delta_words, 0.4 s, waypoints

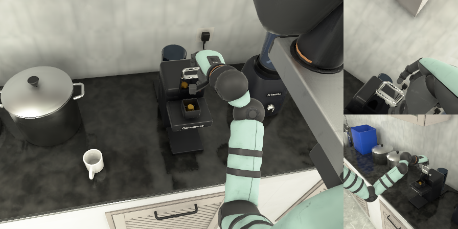R 124 643 657, -8 91 41, -20 -41 89, 31, tips 15 14 124, 23 78 126, 5 44 74, -11 40 66, -27 38 59. Camera 1026, 5 80 60, 100 -7 0

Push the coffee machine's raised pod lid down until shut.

R right 1 away 5 cw 1 tipleft 1 open 1t500500500i500500500m500500500r500500500l500500500
